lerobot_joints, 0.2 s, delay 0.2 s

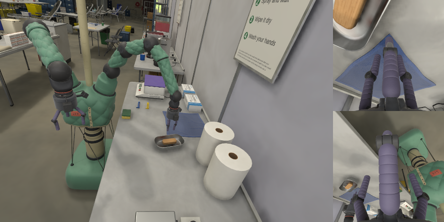R joints -31 51 -2 72 -18 70 39, 571 104 261, 0 0 -100, 0 -100 0, 102. L joints 59 14 26 87 -15 35 -61, 296 622 61, 4 0 -100, -21 -98 -1, 40. Torso joints 168. Camera 1212 427 759, -84 14 -52, 8 99 14
{"right_j1.pos": -31.0, "right_j2.pos": 51.2, "right_j3.pos": -1.8, "right_j4.pos": 72.1, "right_j5.pos": -18.2, "right_j6.pos": 70.0, "right_j7.pos": 38.9, "right_grip.pos": 100, "left_j1.pos": 58.9, "left_j2.pos": 13.7, "left_j3.pos": 26.3, "left_j4.pos": 87.2, "left_j5.pos": -14.6, "left_j6.pos": 35.0, "left_j7.pos": -61.0, "left_grip.pos": 40, "t1.pos": 167.6}

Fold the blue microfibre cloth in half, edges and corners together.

{"right_j1.pos": -31.0, "right_j2.pos": 51.3, "right_j3.pos": -1.8, "right_j4.pos": 72.1, "right_j5.pos": -18.2, "right_j6.pos": 70.1, "right_j7.pos": 38.9, "right_grip.pos": 100, "left_j1.pos": 58.6, "left_j2.pos": 14.4, "left_j3.pos": 26.2, "left_j4.pos": 86.4, "left_j5.pos": -16.8, "left_j6.pos": 36.5, "left_j7.pos": -59.2, "left_grip.pos": 40, "t1.pos": 167.6}
